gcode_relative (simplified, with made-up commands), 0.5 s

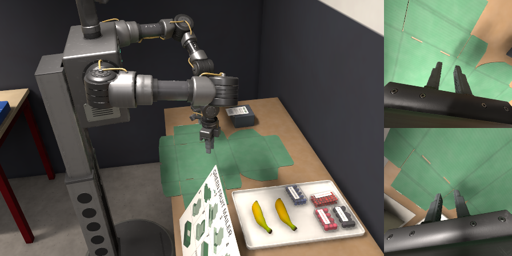R 447 -89 936, -1 0 -100, 58 81 -1, 26. L 481 182 908, -1 0 -100, 99 15 -1, 26. Base. Camera 166 -1257 1835, 15 82 -55, 98 -21 -5

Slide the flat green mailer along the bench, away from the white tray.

T1 G91 G1 X10.3 Y-8.6 Z-83.0 A0.0 B0.0 C-51.0 S25.7
T2 G91 G1 X0.1 Y-9.1 Z-81.6 A0.0 B0.1 C-12.2 S26.1
